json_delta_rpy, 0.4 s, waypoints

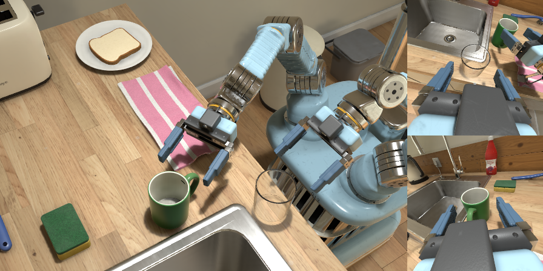R 700 117 1008, 88 44 -18, 45 -89 0, 93. L 513 235 1014, 84 6 -54, 8 -100 0, 94. Camera 992 615 1813, -35 -53 -77, -85 52 3

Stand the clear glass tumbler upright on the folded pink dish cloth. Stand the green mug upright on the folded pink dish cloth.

{"right": {"position": {"x": 48.5, "y": 25.5, "z": -11.4}, "rotation": {"roll": 0.6, "pitch": -0.1, "yaw": -0.5}}, "left": {"position": {"x": 66.6, "y": 6.7, "z": -43.4}, "rotation": {"roll": 0.4, "pitch": 0.4, "yaw": 0.1}}}
